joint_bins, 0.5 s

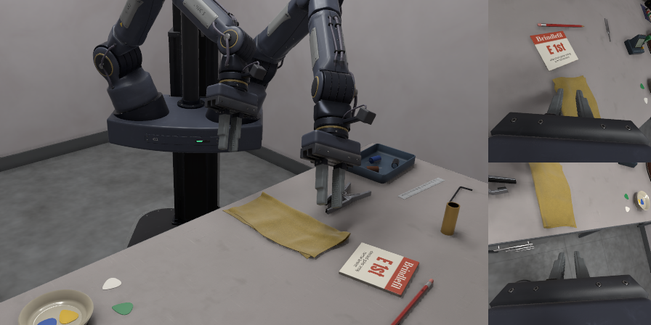R joints -59 57 -20 75 -31 47 23, 528 156 857, 54 -4 -84, 55 -74 39, 18. L joints 18 41 5 75 -17 21 21, 695 355 826, 66 -4 -75, 36 -86 36, 24. Torso joints 372. Camera 1516 213 1278, -91 -2 -42, -4 100 3

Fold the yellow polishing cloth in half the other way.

132 72 122 177 138 138 132 41 145 134 166 108 121 175 59 66 128
